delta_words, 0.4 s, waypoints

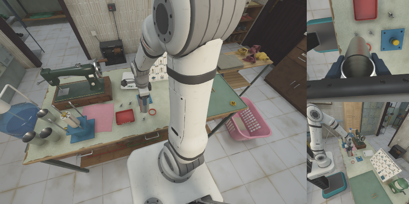R -57 561 427, -1 100 0, -26 0 97, 60. Base. Camera 801, 0 81 59, 100 0 0

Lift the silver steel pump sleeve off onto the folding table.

R right 122 down 75 away 28 tipaway 0 close 10 B500500500
